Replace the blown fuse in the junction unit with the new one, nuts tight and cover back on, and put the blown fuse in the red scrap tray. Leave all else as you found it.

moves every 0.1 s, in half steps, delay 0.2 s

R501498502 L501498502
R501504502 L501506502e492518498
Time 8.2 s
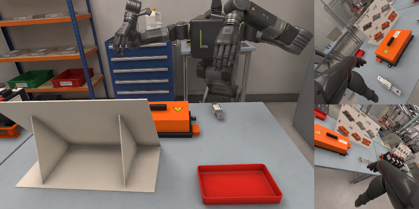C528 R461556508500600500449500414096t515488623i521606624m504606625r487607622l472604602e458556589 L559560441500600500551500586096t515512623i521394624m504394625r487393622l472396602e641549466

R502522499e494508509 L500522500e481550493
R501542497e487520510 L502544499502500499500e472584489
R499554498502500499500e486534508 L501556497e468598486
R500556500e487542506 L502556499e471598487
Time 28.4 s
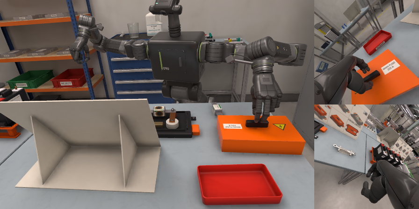C528 R401570510500600500458500409005t517532607i518562607m506544574r490540566l479539560e401561599 L579590396499600497515503599032t515476624i523430625m507430625r490460566l478461560e643565469

R588518420500496500500e463522353 L536438585504530499500
R587516419500496500500e477514351 L534442587503530498500
R588516420500496500500e490506356 L529452576502526499500e511522529
R589518419500496500500e501490367 L523464558502520499500
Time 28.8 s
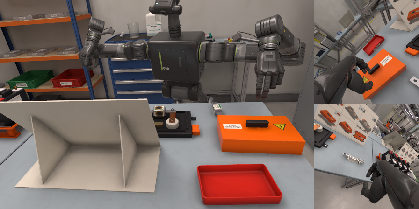C528 R418574494500600500460500408005t517532607i518562607m506544574r490540566l479539560e391567573 L585576410500600499531501595032t515476624i523430625m507430625r490460566l478461560e647566476

R589518419500496500500e512470379 L512480533503512500500
R587518419500496500500e519460391 L505492514
R585518420e526464394
R585518420499496498500e536476391
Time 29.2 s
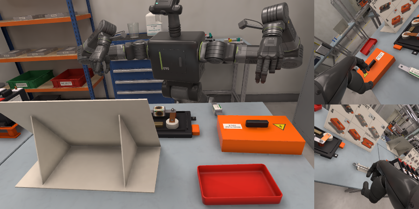C528 R435577478500600500462500407005t517532607i518562607m506544574r490540566l479539560e391565546 L590569421500600499543501590032t515476624i523430625m507430625r490460566l478461560e649569481

R586518421499496498500e543478393
R586516421497496500500e549472402
R585516423498496501500e556478404
R586516421498496501500e563486406
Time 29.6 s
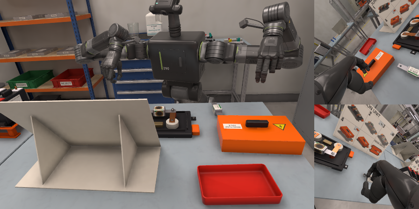C528 R450580464500600501464501407005t517532607i518562607m506544574r490540566l479539560e397559525 L590569422500600500544500590032t515476624i523430625m507430625r490460566l478461560e649569480

R586516421499496498500e568498410
R584520425499496498500
R576536431499496498500
R563552441497496500500
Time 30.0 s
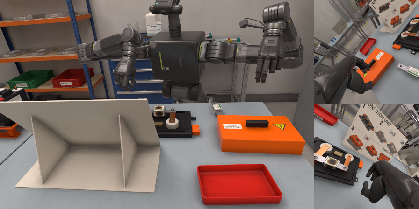C528 R469584446499600501467500406005t517532607i518562607m506544574r490540566l479539560e409555506 L590569421500600500544500590032t515476624i523430625m507430625r490460566l478461560e649569480

R540562463
R516558485
R500536500
R498514504
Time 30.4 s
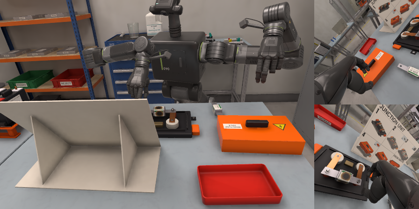C528 R482594434499600500469500405005t517532607i518562607m506544574r490540566l479539560e420559495 L590569421500600500544500590032t515476624i523430625m507430625r490460566l478461560e649569480

hold
hold
hold
hold
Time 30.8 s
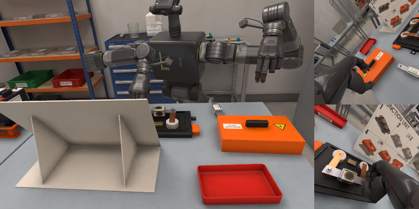C528 R482599434500600500469500405005t517532607i518562607m506544574r490540566l479539560e420562495 L590569421500600500544500590032t515476624i523430625m507430625r490460566l478461560e649569480

hold
R495498504 L498496504
R495498504 L498494507
R495498504
L498496504
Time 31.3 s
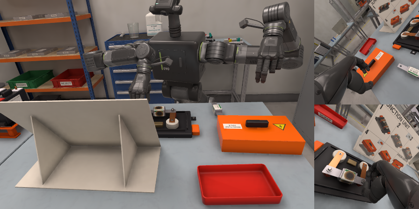C528 R482599434500600500469500405005t517532607i518562607m506544574r490540566l479539560e420562495 L590569421500600500544500590032t515476624i523430625m507430625r490460566l478461560e649569480

hold
hold
R500512503
R500524503
R498530501
